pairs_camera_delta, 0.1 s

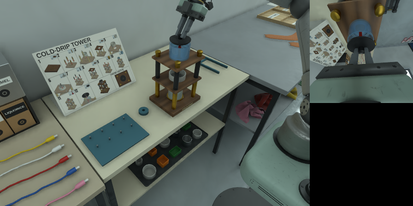R 104 -276 833, -39 86 33, 65 51 -56, 18. Base. Camera 690, 1 -75 -66

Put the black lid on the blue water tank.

position x=+0 y=+2 z=+4 rotation rx=+0.5 ry=-0.4 rz=-0.3 grip=-10
